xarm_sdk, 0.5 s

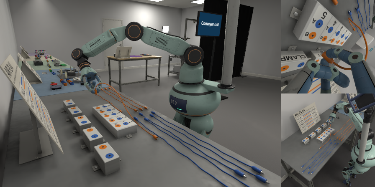R 547 -144 130, -6 73 -68, -7 68 73, 18, tips 0 28 102, 11 -2 142, -11 -2 142. Base. Camera 827 714 390, -53 -79 -30, -83 55 1
arm.set_servo_cartesian([546.8, -143.7, 130.2, 132.8, 0.3, -174.8])
arm.set_gripper_position(108)
arm.move_thumb(0.0, 28.3, 102.3)
arm.move_index(11.2, -2.1, 142.2)
arm.move_middle(-11.3, -1.8, 142.1)
base.move(0.0, 0.0, 0.0)

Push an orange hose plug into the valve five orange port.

arm.set_servo_cartesian([547.7, -125.9, 89.1, 126.2, 0.3, -175.2])
arm.set_gripper_position(87)
arm.move_thumb(0.0, 28.2, 102.3)
arm.move_index(-8.3, -3.4, 131.1)
arm.move_middle(8.5, -4.2, 130.5)
base.move(-0.2, 0.0, 0.0)
